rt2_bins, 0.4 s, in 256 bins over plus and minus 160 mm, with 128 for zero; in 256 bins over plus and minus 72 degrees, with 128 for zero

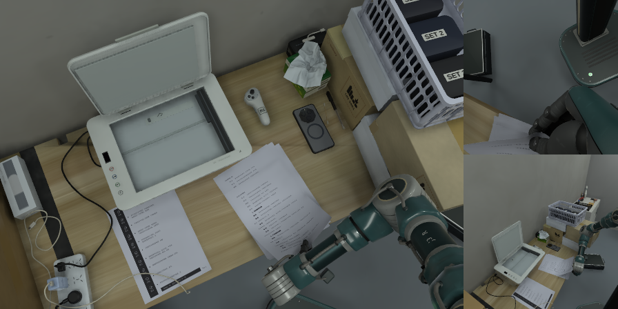R 226 -292 828, 9 -84 -53, -60 38 -70, 0, tips 14 39 125, 21 50 125, 3 48 126, -13 47 122, -28 49 109. Camera 403 -109 1913, 10 -31 -94, -93 -36 2

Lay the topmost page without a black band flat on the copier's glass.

0 154 116 189 139 145 142 255 128 128 128 128 128 128 128 128 128 128 128 128 128 128 128
